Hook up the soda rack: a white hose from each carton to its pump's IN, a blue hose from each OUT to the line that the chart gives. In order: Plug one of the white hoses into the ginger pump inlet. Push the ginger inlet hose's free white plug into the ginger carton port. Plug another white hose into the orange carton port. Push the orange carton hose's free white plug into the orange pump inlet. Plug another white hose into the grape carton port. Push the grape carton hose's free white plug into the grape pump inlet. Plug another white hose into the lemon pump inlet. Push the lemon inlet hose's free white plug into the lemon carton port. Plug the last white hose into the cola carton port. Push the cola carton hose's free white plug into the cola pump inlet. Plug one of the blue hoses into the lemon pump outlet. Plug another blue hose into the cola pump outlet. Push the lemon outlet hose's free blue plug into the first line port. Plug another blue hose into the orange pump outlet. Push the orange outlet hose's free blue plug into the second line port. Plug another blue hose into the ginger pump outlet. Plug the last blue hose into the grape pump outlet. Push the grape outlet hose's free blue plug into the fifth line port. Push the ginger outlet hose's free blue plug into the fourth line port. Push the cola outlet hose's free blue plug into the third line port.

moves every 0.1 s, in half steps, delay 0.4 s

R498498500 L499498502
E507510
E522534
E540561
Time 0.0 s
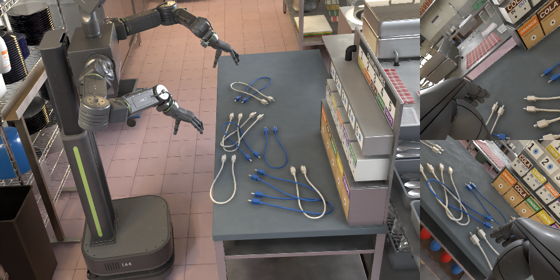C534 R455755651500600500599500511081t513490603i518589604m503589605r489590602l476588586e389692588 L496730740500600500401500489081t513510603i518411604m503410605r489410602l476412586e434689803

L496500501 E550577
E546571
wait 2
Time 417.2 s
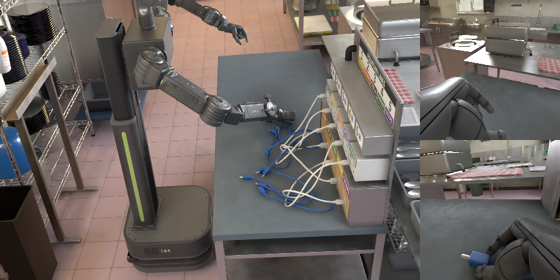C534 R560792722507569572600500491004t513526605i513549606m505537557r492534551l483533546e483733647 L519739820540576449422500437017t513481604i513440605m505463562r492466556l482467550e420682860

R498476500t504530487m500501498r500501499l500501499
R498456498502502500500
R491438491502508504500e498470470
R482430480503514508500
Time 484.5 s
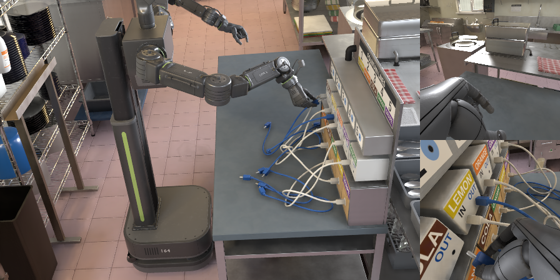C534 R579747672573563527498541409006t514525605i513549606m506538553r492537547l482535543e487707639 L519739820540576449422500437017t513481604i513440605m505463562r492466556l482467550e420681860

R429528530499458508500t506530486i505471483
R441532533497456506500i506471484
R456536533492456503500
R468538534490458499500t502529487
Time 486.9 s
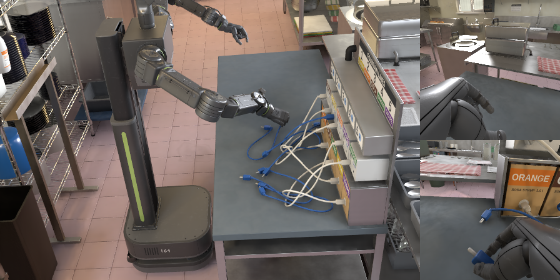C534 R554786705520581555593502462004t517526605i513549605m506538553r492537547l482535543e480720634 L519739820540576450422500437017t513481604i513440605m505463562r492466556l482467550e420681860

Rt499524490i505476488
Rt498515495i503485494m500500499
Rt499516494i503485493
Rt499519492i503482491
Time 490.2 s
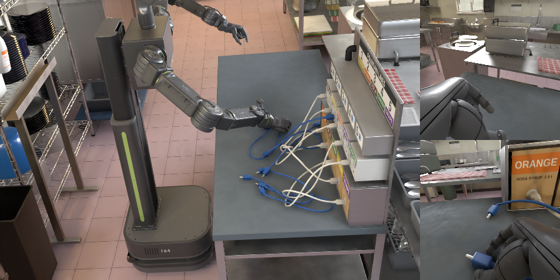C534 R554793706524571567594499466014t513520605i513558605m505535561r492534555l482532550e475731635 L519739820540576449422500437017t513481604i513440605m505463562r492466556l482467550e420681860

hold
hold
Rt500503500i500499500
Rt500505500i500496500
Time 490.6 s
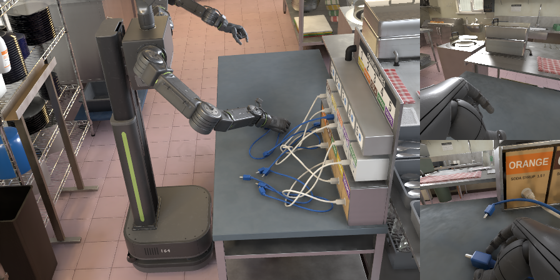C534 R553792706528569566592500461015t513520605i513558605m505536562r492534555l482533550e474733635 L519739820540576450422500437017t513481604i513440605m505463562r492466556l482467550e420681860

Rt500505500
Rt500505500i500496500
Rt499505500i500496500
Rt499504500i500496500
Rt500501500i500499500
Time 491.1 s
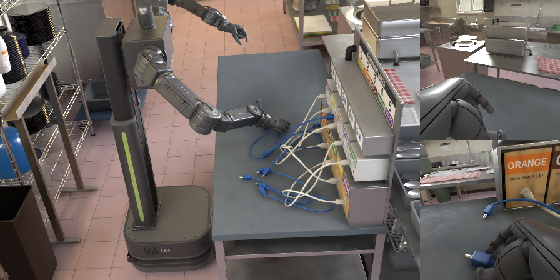C534 R553792706529569566592500460010t513523605i513556605m505536562r492534555l482533550e473733634 L519739820540576449422500437017t513481604i513440605m505463562r492466556l482467550e420681860

R498500498t501511496i501490497m500500499r500500499l500500499
Rt502521491i503480492m500500497r500500497l501500498
Rt503527487i505474487
Rt503525489m500500497l501500498
Rt502525488i505474487m500500497r500500498l501500498
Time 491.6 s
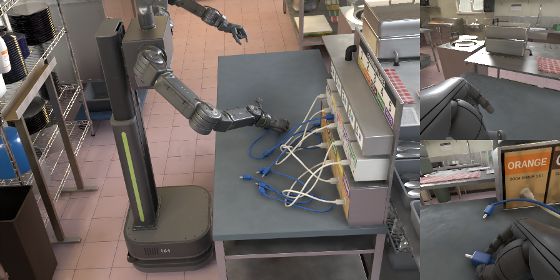C534 R553792706529569566592500460006t513526605i513554606m505536562r492534555l482533550e473733634 L519739820540576450422500437017t513481604i513440605m505463562r492466556l482467550e420681860

Ri505474488r500500498
R498496500m500500497r500500498l500500498
R496480500
R496460498500502500500t503525489m500500497r500500498l500500498
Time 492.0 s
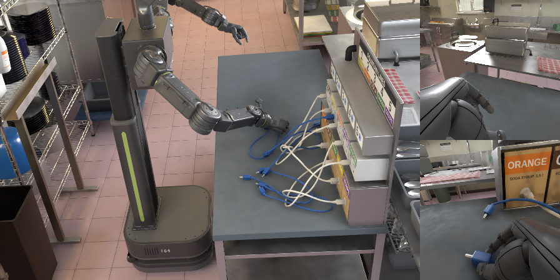C534 R553792706529569566592500460003t513529604i513552605m505536559r492534553l483533548e473733634 L519739820540576449422500437017t513481604i513440605m505463562r492466556l482467550e420681860

R491440491502506504500e505460477
R486428484505512509500
R485428472510518515500m500501499r500501498l500501499
R484432466513524521500
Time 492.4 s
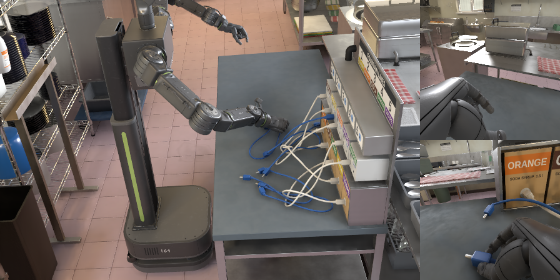C534 R553792706529569566592500460002t513529604i513553605m505536556r492534551l483533546e473733634 L519739820540576449422500437017t513481604i513440605m505463562r492466556l482467550e420681860

R483440462513528525500
R483446462513530527500
R481450460515532524500
R483452460515534522500r499501499l500501499e489466477
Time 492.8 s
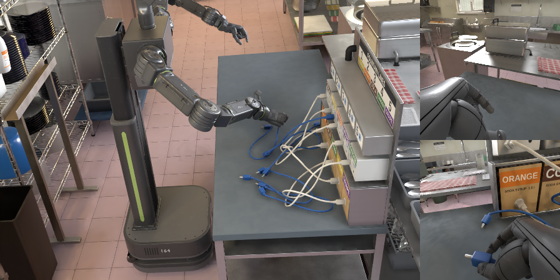C534 R552782704530569566589504455003t513529604i513552605m505537554r492534549l483533544e474726630 L519739820540576449422500437017t513481604i513440605m505463562r492466556l482467550e420681860

R487454455516536520500
R495454454516536518500
R499454454516538516500
R503454455516538514500
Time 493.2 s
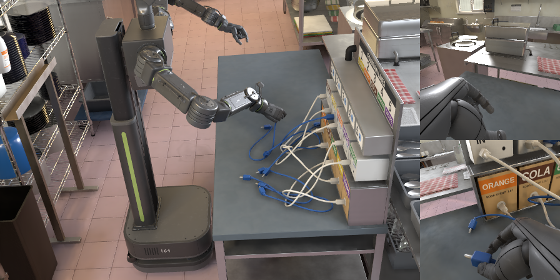C534 R549772697532568566578521441003t513529604i513552605m505537553r492535548l482534544e471719624 L519739820540576449422500437017t513481604i513440605m505463562r492466556l482467550e420681860

R503454455516538512500
R505454455516540512500
R505454455516540512500
R507452457514540513500
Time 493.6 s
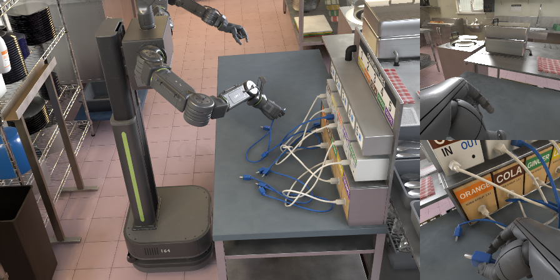C534 R549765691538566565564533430003t513529604i513552605m505537553r491535547l482535543e470716622 L519739820540576449422500437017t513481604i513440605m505463562r492466556l482467550e420681860

R514454462509540509500e510478503
R522456463505542507500
R532458466500542504500
R543462469498542502500
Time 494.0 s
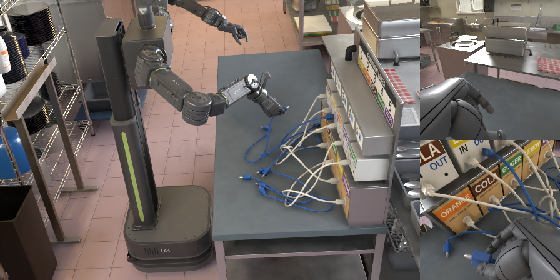C534 R550758684547563562545543422003t513529604i513552605m505537553r491535547l482535543e468713620 L519739820540576449422500437017t513481604i513440605m505463562r492466556l482467550e420681860

R553466472494542499500
R562470477491538495500
R576474479491534491500
R589482484491528489500e555494558
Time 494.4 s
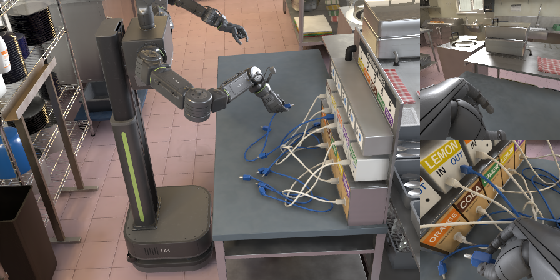C534 R553751678557563553525548416003t513529604i513552605m505537553r491535547l482535543e470710621 L519739820540576450422500437017t513481604i513440605m505463562r492466556l482467550e420681860

R595490489490520487500
R592496495493514489500
R576498499
R557498501
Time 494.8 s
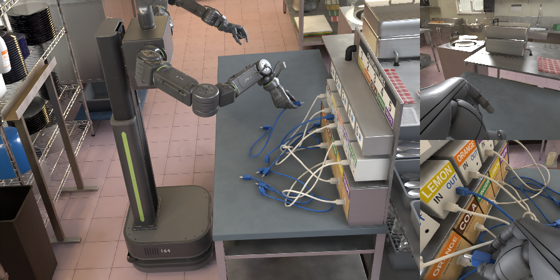C534 R563746673567564537507545411003t512529604i513552605m505537553r491535547l482535543e477709627 L519739820540576450422500437017t513481604i513440605m505463562r492466556l482467550e420681860

R534498500
hold
hold
hold
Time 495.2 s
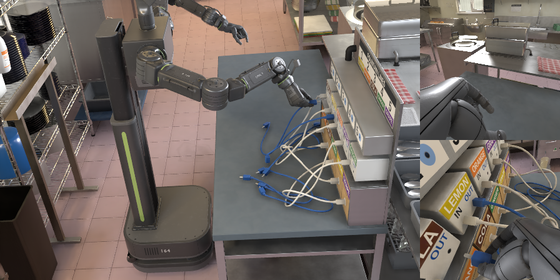C534 R578745672574561528500541409003t512529604i513552605m505537553r491535547l482535543e485709637 L519739820540576450422500437017t513481604i513440605m505463562r492466556l482467550e420682860

Rt505525488r500501500l500501500
hold
hold
hold
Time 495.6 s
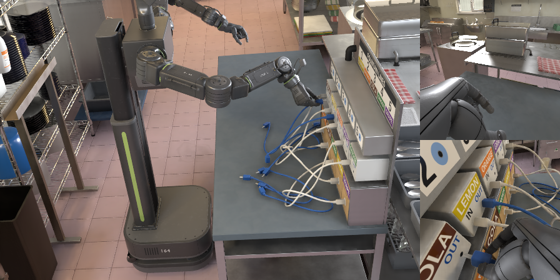C534 R583745672574561528500541409003t512529604i513552605m505537553r491535547l482535543e488709640 L519739820540576450422500437017t513481604i513440605m505463562r492466556l482467550e420682860

hold
hold
hold
hold
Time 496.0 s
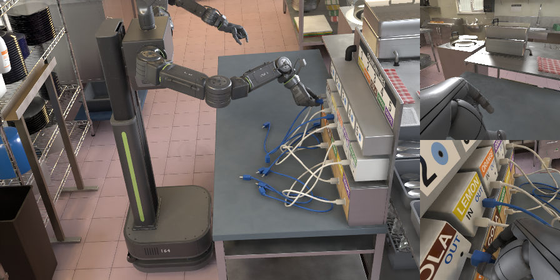C534 R583745672575561528501541409003t514529604i513552605m505537553r491536547l482535543e488709640 L519739820540576450422500437017t513481604i513440605m505463562r492466556l482467550e420682860

hold
hold
hold
Rt502525489i505474487
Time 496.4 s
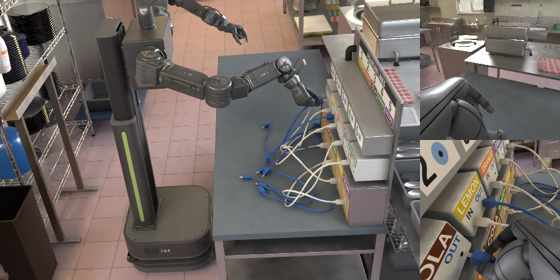C534 R583745672575561528501541409003t514529604i513552605m505537553r491536547l482535543e488709640 L519739820540576450422500437017t513481604i513440605m505463562r492466556l482467550e420682860

hold
hold
hold
hold
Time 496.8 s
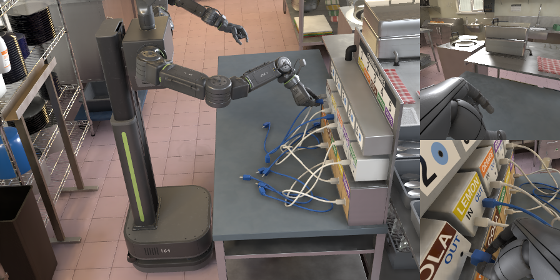C534 R583745672575561528501541409003t514529604i513552605m505537553r491536547l482535543e488709640 L519739820540576450422500437017t513481604i513440605m505463562r492466556l482467550e420682860

hold
hold
hold
hold
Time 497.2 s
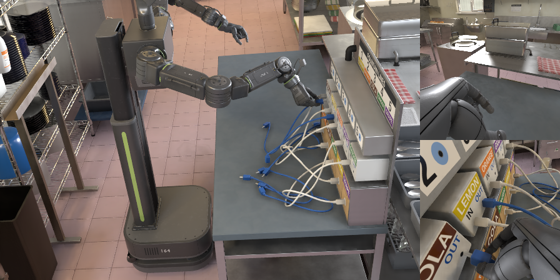C534 R583745672575561528501541409003t514529604i513552605m505537553r491536547l482535543e488709640 L519739820540576450422500437017t513481604i513440605m505463562r492466556l482467550e420682860

hold
hold
hold
hold
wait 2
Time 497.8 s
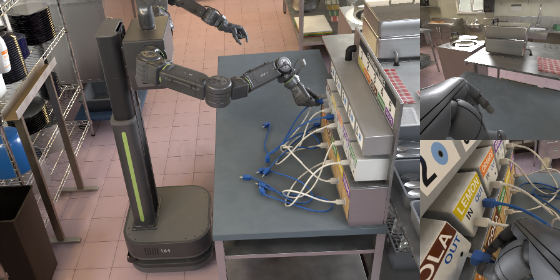C534 R583745672575561528501541409003t514529604i513552605m505537553r491536547l482535543e488709640 L519739820540576450422500437017t513481604i513440605m505463562r492466556l482467550e420682860

hold
hold
hold
hold
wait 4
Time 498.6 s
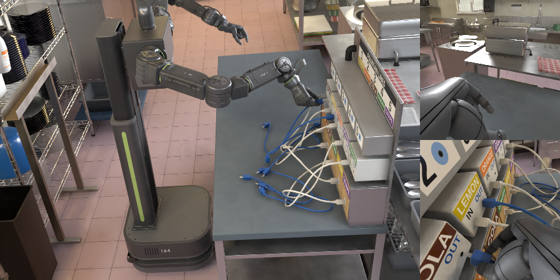C534 R583745672575561528501541409003t513529604i513552605m505537553r491536547l482535543e488709640 L519739820540576450422500437017t513481604i513440605m505463562r492466556l482467550e420682860

hold
hold
hold
hold
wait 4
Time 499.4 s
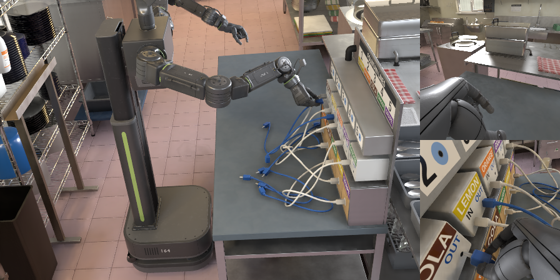C534 R583745672575561528501541409003t513528604i513552605m505537553r491536547l482535543e488709640 L519739820540576450422500437017t513481604i513440605m505463562r492466556l482467550e420682860

hold
hold
hold
hold
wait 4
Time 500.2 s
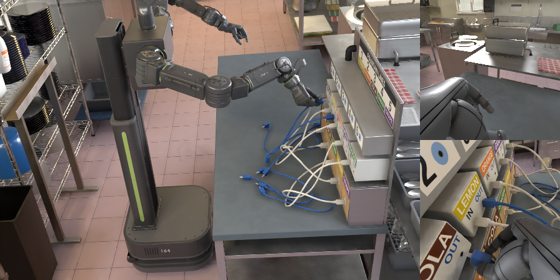C534 R583745672575561528501541409003t513528604i513552605m505537553r491536547l482535543e488709640 L519739820540576450422500437017t513481604i513440605m505463562r492466556l482467550e420682860

R500500500499498508500
R504502500500498518500
R506502499501496524500
R506504497501496528500e522474532
R506502497501496528500e522466536
R505500495501496528500
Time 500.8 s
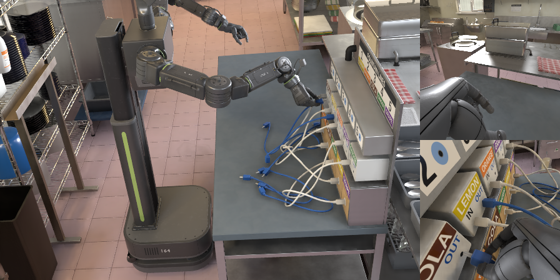C534 R583746672574561528500541409003t513528604i513552605m505537553r491536547l482535543e488709640 L519739820540576450422500437017t513481604i513440605m505463562r492466556l482467550e420682860

R504498498500498520500e518472530
hold
hold
R498496498
